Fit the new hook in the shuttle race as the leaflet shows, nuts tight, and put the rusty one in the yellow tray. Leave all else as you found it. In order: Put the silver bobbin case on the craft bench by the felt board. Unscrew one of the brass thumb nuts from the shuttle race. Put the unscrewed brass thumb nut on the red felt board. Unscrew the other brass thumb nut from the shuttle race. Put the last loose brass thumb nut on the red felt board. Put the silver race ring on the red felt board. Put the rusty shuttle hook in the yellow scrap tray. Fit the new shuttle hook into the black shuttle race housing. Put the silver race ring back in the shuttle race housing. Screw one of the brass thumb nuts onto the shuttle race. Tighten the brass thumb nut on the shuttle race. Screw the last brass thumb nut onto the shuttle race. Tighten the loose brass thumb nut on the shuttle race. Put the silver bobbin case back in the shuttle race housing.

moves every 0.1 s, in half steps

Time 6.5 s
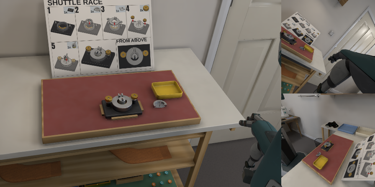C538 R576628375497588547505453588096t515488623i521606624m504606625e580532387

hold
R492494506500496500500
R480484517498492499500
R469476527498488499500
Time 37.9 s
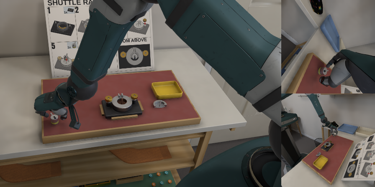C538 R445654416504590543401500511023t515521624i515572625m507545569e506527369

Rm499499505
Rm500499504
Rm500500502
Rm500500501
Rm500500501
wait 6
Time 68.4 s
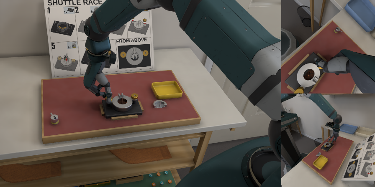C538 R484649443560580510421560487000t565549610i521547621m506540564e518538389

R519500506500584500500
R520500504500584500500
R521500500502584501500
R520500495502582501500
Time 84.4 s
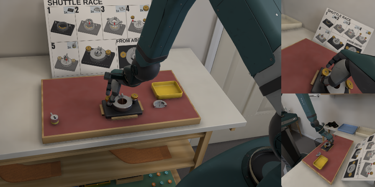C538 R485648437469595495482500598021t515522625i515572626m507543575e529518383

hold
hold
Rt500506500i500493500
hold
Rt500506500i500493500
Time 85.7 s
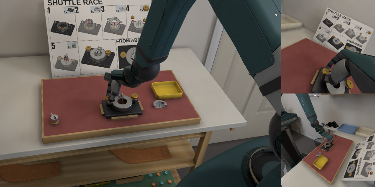C538 R485648437469595495482500598008t515530624i516561625m507543571e529519384

Rt503532487i506469485m500500497
Rm500500497
hold
Rm500500497
hold
Rm500500497
hold
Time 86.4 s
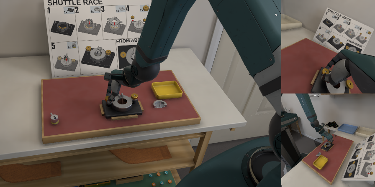C538 R485648437469595495482500598008t515529624i515561625m507544565e529519383

Rm500501497
R500500500501494496500
R498498501503488490500
R498498501503482484500
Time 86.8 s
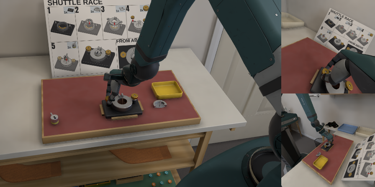C538 R485648437472596494478499598009t515529624i515561625m507545563e529518383

R496498501505478483500
R496498501506474481500
R496498501508474481500
R496500499508474481500
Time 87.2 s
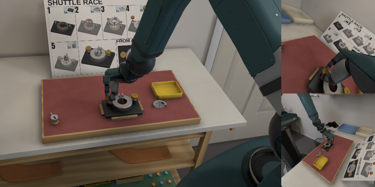C538 R485648437487599495460500592009t515529624i515561625m507545563e528518383

R496500499509474484500
R496500499509474484500
R497500497509474484500
R499500498509474484500
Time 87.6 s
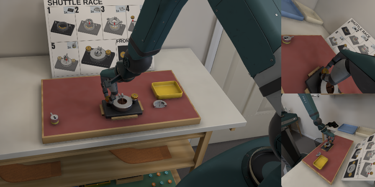C538 R484648437499600500444500583009t515529624i515561625m507545563e528518382

R499500498511474484500
R499500498512474487500
R499500498512474487500
R499500498512474487500
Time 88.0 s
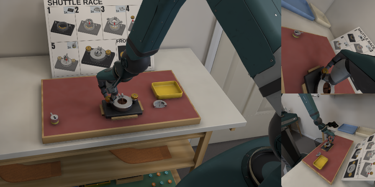C538 R484648437509599509430500571009t516529624i515561625m507545563e527518381

R497500495514474487500
R499500496514474487500
R499500496516474488500
R499500496516474488500t502529488i505472487
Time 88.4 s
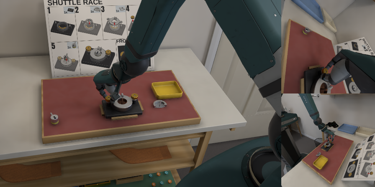C538 R484648437514597522418500557008t516530624i515561625m507545563e526518381

R499500496518474489500t502532487i506469485
R499502496517478490500
R499500496515482492500t502529489i505471487
R501500498507490496500t502532487i505469485
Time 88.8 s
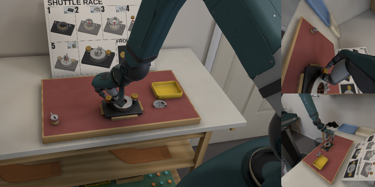C538 R484648436517593534410500544008t516530624i515561626m507545563e525518380

R500500500502496499500t502526491i505474489m500501499
R500500500
Rt502529489i506471487
Rt502532487i506469485
Rt501527490i505473488
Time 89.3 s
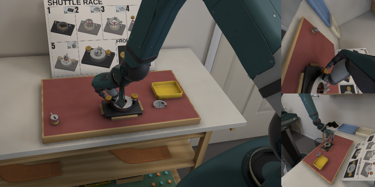C538 R484648436517592534410500544009t516530624i515561626m507546562e525518380

Rt500519494i503480493
Rt500515496i502484495
Rt500516495i502483494
Rt501516495i503484494
Rt500507498i501493498
Rt500499500i500501500
Rt500497500i499503500
Rt500496500i499505500
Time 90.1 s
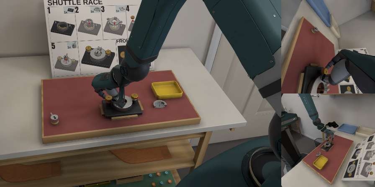C538 R484648436517592534410500544012t515527624i515564626m507546562e525518380

Rt500491500i500511500m500499504
Ri500508500
Rt500496500m499500507
Rt500501500m499500506
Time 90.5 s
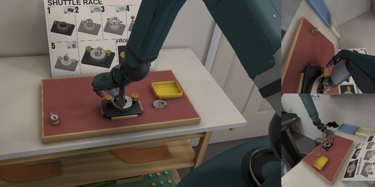C538 R484648436517592534410500544024t515520624i515573626m507545566e525518380

Rt500502500i500499500m500500506
Rm500500503
Rm500500502
Rm500500502
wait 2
Rm500499501
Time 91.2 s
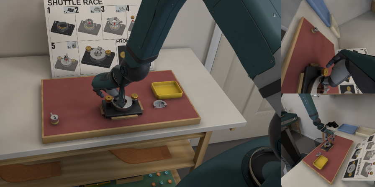C538 R484648436517592534410500544021t515521624i515572626m506543574e525518380

hold
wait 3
R501500502493510504500
R501498504483522510500
R502498507475534516500
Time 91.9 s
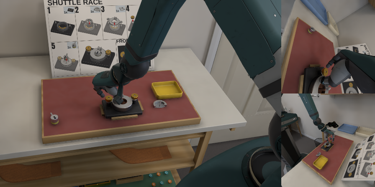C538 R484648437516595525415500552021t515521624i515572626m506543574e525518380

R502498507474542519500
R504498507472546523500
R505498506474548524500
R505500506478546525500
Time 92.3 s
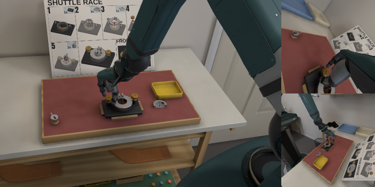C538 R484648437506600506433500575021t515521624i515572626m506543574e527517381

R505500504482546526500
R508500502483546529500
R508500502485546531500
R508502502489546532500
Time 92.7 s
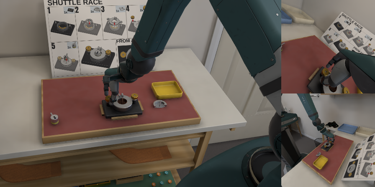C538 R485648437483598494465500594021t515521624i515572626m506543574e528518382

R508504502490546535500
R508502500493540531500
R508502500495530526500
R504500499497518516500
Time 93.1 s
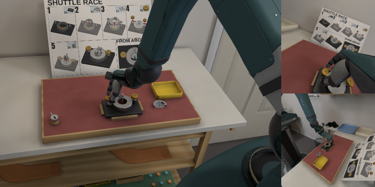C538 R485648437462592496490500599021t515521624i515572626m506543574e529519384

R502500501
hold
hold
Rt500505500i500493500
hold
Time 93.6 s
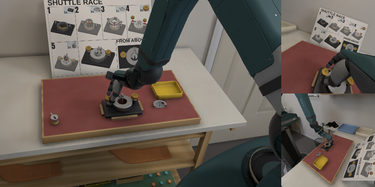C538 R485648437461592496491500600021t515522624i515572626m506543574e529519384

Rt500505500i500493500
Rt500505500i500492500
Rt500505500i501493500
Rt500499500i501492500
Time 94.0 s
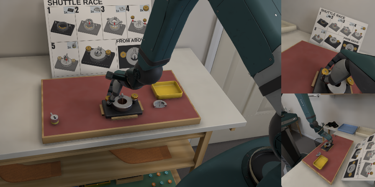C538 R485648437461592496491500600011t515527625i515562626m506543574e529519384

Rt500507498i501491497
Rt501519494i503480492m500500498
Rt503531488i506471485m500500497
Rt503533487i506469484
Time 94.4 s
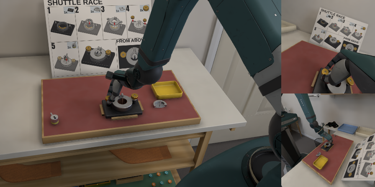C538 R485648438461592496491500600009t515527624i515560626m506543573e529519384

Rt504533487m500500497
R498498499502494494500i506469485m500500497
R498498499501486488500m500500497
R496498499503480482500m500500497
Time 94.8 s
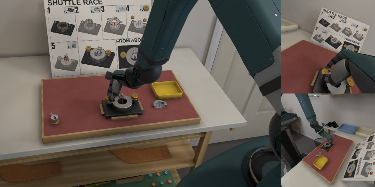C538 R485648437463593496488500599009t515528624i516560626m507544569e529519384

R496498499504476478500
R496498501506474479500i506468484m500500497
R496498499506472479500
R496498499506472481500m500500497
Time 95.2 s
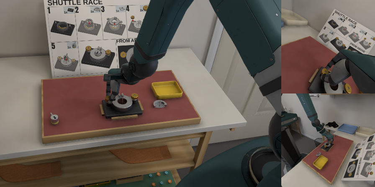C538 R485648437480598494469499595009t516528624i516560626m507544566e529518383

R496500499506474481500
R496498499508474481500
R497500497509474484500m500501498
R497500497509472484500
